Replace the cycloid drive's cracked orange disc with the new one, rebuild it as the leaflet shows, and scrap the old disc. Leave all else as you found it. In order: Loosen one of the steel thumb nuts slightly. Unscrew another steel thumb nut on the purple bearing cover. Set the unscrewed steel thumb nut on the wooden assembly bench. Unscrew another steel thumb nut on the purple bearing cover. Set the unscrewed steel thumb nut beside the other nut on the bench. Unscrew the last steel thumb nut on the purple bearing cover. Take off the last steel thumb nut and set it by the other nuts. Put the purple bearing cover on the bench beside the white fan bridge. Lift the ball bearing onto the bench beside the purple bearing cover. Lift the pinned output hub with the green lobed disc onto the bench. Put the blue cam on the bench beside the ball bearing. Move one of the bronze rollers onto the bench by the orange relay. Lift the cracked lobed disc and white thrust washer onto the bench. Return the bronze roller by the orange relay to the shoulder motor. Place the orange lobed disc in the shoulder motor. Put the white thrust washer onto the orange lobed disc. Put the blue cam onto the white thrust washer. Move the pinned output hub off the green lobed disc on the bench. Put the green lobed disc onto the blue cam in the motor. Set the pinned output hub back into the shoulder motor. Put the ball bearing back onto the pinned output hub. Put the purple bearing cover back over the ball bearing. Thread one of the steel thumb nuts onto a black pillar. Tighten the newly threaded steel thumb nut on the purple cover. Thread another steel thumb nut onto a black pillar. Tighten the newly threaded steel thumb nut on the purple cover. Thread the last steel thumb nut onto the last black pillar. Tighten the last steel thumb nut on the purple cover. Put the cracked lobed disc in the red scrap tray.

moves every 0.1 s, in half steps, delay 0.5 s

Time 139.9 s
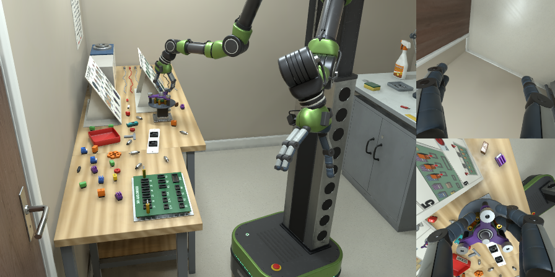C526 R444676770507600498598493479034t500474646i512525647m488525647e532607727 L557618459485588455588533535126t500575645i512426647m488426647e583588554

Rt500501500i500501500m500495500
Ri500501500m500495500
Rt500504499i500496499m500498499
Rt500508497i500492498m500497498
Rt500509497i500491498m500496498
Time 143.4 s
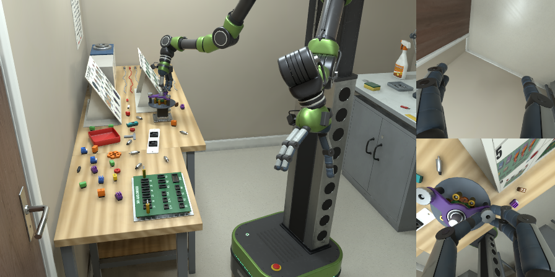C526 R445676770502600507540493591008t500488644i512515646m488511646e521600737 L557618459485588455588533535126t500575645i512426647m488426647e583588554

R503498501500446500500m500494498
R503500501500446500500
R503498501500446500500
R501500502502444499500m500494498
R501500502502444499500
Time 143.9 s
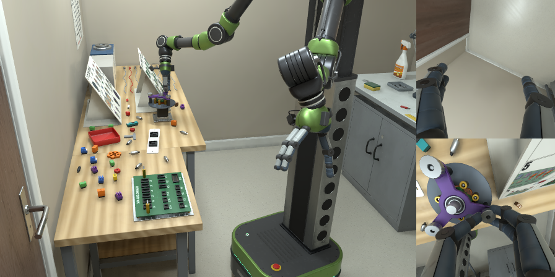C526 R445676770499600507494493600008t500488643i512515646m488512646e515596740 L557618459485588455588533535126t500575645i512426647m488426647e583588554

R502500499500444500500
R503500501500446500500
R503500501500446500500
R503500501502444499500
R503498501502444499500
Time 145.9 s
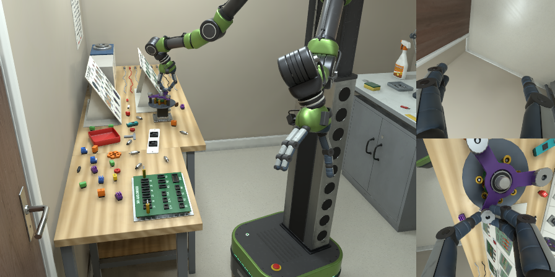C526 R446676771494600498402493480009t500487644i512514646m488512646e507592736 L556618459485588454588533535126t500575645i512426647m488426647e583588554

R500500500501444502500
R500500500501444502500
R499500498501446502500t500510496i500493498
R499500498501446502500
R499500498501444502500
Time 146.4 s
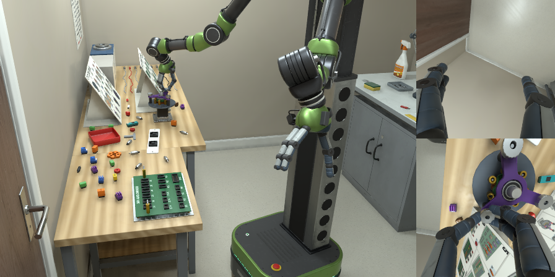C526 R445676772495600495419493441009t500487645i512514646m488511646e511596732 L557618459485588454588533535126t500575645i512426647m488426647e583588554

R499500498501444502500
R499500498501444502500
R501500497501444502500
R501500497501444502500
R499500498499446503500
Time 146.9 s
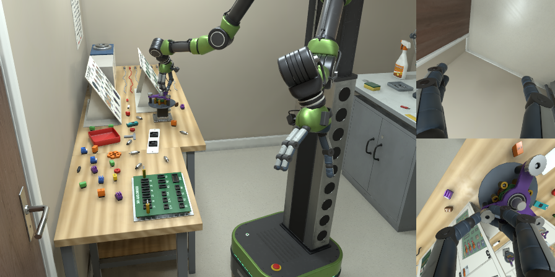C526 R445676772497600493451493413009t500487645i512514646m488511646e516599729 L557618459485588454588533535126t500575645i512426647m488426647e583588554

R499500498499446503500
R501500497499446503500
R501498497501444502500
R501498497500444500500
R501498497498444501500
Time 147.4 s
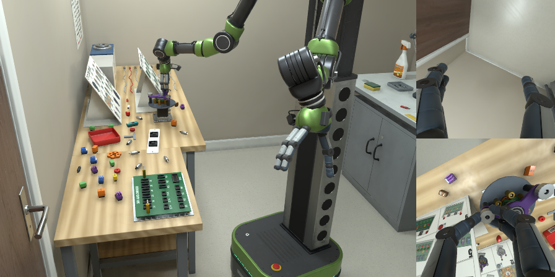C526 R445676772500600493492493401009t500487645i512514646m488511646e522603727 L557618459485588454588533535126t500575645i512426647m488426647e583588554

R501498497499446503500
R501498497499448503500
R501498497499452503500
R501498497499462503500
R502498499499474503500
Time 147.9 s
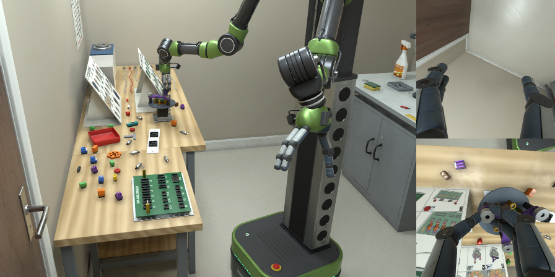C526 R444676772503600494534493406009t500487645i512514646m488511646e527605726 L557618459485588454588533535126t500575645i512426647m488426647e583588554

hold
R502498499500494500500t500509497i500494498m500497499
Rt500507497m500498499
Rt500509497m500497499
Rt500510496i500493497m500496498
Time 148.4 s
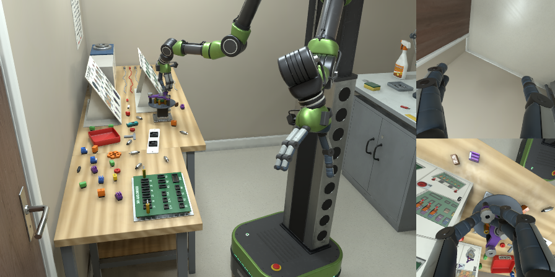C526 R444676771505600495567493426009t500487645i512514646m488511646e531606725 L557618459485588454588533535126t500575645i512426647m488426647e583588554

Rm500495498
hold
Ri500492497
hold
hold
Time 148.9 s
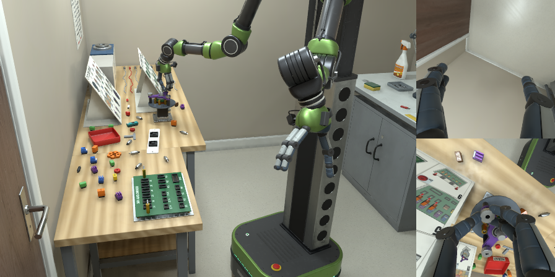C526 R444676771505600496572493431009t500487645i512515646m488511646e531607725 L557618459485588454588533535126t500575645i512426647m488426647e583588554

Rt500508497i500494498m500497499
Rt500503499i500498500m500499500
Rt500499500i500501500m500501500
Rt500498500i500502500m500502500
Rt500497500i500503500m500503500
Rt500496500i500504500m500504500
Rt500490500i500510500m500511500
Ri500508499
Ri500505500
Ri500501500
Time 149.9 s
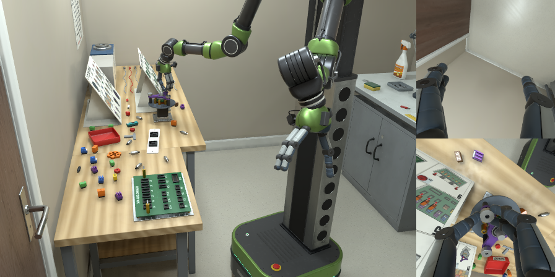C526 R444676771505600496572493430013t500484645i512517647m488513646e531607725 L557618459485588455588533535126t500575645i512426647m488426647e583588554

hold
R501500502
hold
hold
hold
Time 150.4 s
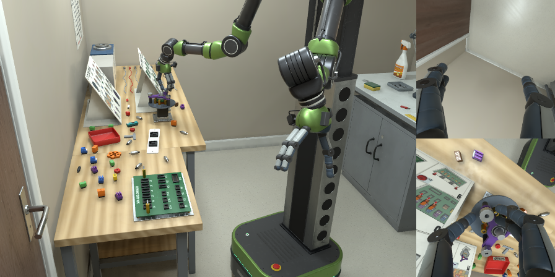C526 R444676771505600496571493430034t500474645i512525646m488524646e531607725 L557618459485588455588533535126t500575645i512426647m488426647e583588554

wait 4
R503498501
hold
R504496499
R506496501
hold
R504496502
hold
hold
hold
Rt500503500i500496500m500497500
Rt500504500i500495500m500496500
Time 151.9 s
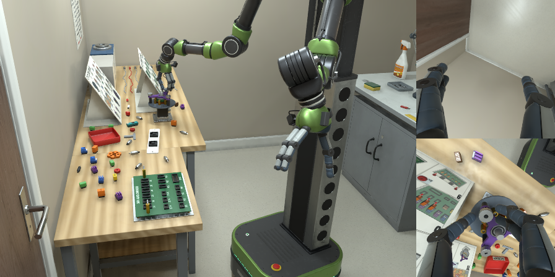C526 R444675771505600496572493430034t500474645i512525646m488524646e532607725 L557618459485588455588533535126t500575645i512426647m488426647e583588554

Ri500495500
Rt500504500i500495500m500496500
Rt500504500i500495500m500496500
Ri500495500m500496500
Rt500499500i500495500m500496500
Ri500500499m500496500
Ri500501499m500496500
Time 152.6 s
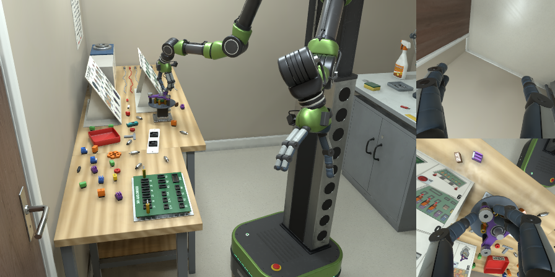C526 R445675771505600496571493430027t500477645i512521646m488521646e532607725 L557618459485588455588533535126t500575645i512426647m488426647e583588554

Ri500499500m500501500
Rt500503499i500496499m500499499
Rt500505499i500495499m500498499
Rt500504499
hold
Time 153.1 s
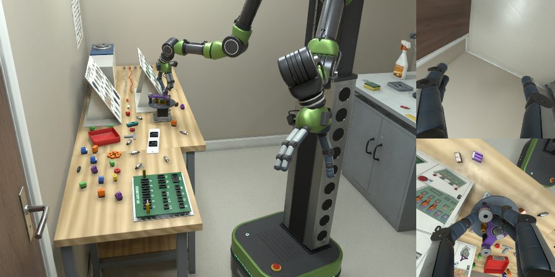C526 R445675771505600496571493430021t500479645i512516647m488516646e532607725 L557618459485588455588533535126t500575645i512426647m488426647e583588554

Rt500504499i500495499m500497499
Rt500505499
R501498502
R501496502m500496499
R501492502
R503490501
R503488501
R503486501
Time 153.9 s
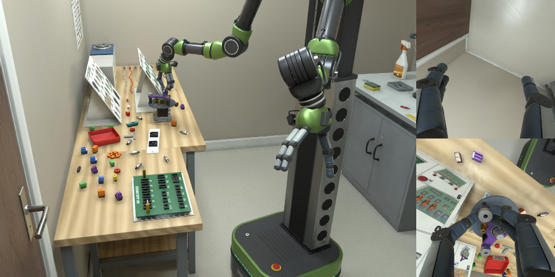C526 R445675771505600496571493430018t500480645i512515646m488515646e532607725 L557618459485588455588533535126t500575645i512426647m488426647e583588554

R501486502
R501488502
R501490502
R500492500
R502494499
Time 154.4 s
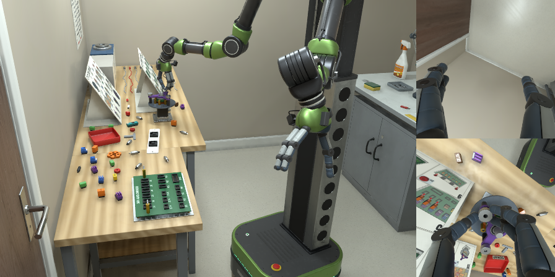C526 R445674771505600496571493430018t500480645i512515647m488515646e532607725 L557618459485588455588533535126t500575645i512426647m488426647e583588554

hold
R503498501
hold
hold
hold
